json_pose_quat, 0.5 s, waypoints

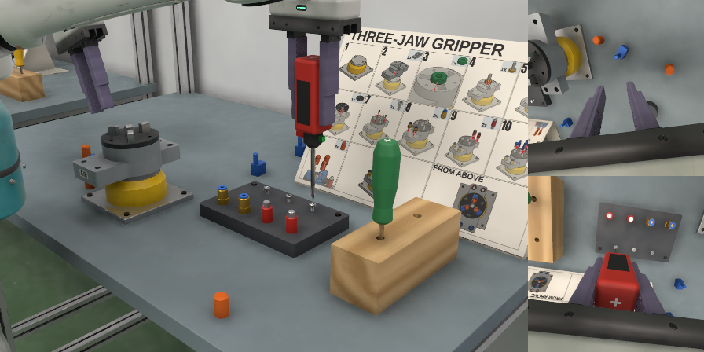R 533 -157 177, 0 0 -100, -25 97 0, 42. L 336 277 128, 9 -33 -94, -24 91 -34, 36. Base. Camera 53 -853 414, 46 81 -37, 86 -50 -3
{"right": {"position": [0.533, -0.157, 0.177], "rotation": [0.002, 0.126, -0.992, 0.001], "gripper": 0.042}, "left": {"position": [0.336, 0.277, 0.128], "rotation": [0.023, -0.125, 0.977, -0.174], "gripper": 0.036}, "base": [0.000, 0.000, 0.000]}

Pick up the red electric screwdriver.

{"right": {"position": [0.531, -0.159, 0.179], "gripper": 0.032}}
